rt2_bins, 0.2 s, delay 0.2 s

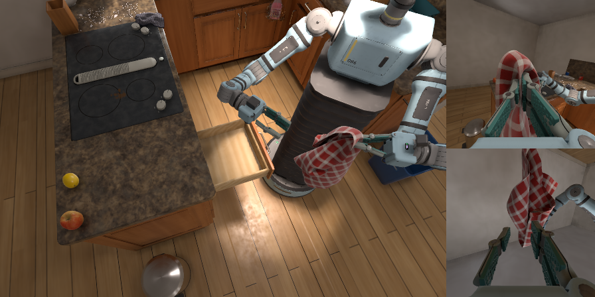R 475 -178 1282, 26 97 1, -97 26 -2, 39. L 483 21 1379, 26 -97 0, -96 -26 14, 3. Camera 923 -159 1970, -39 -20 -90, -45 89 0

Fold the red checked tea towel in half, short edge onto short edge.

0 128 128 125 128 128 128 171 128 129 125 132 127 126 255
